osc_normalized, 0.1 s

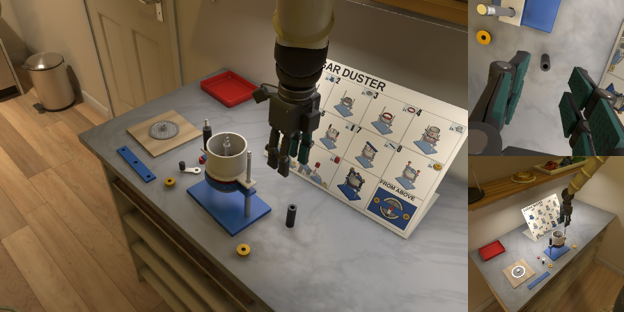R 518 -571 194, 1 -1 -100, 86 -51 1, 44. Base. Camera -47 -654 680, 72 25 -65, 33 -94 0

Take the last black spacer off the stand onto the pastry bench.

[0.026, 0.098, 0.094, 0.000, 0.000, 0.000, 0.22, 0.000, 0.000, 0.000]
